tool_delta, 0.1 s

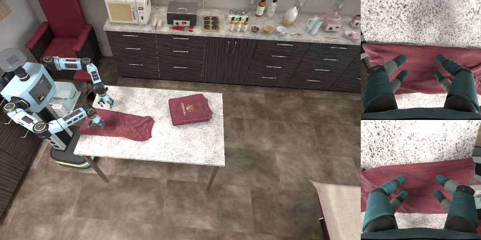R -631 1424 906, 0 100 0, -99 0 16, 57, tips 18 -37 131, 19 37 131, -19 37 131, -19 -36 131. L -599 1422 1112, 0 100 0, 99 0 -16, 57, tips 19 37 131, 19 -36 131, -19 -37 131, -19 37 131. Base. Camera 1540, 1 83 56, 100 -1 0

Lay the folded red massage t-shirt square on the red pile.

R500500500500500500501t500500500i500500500m500500500r500500500 L501500500500500500501t500500500i500500500m500500500r500500500 B535500501
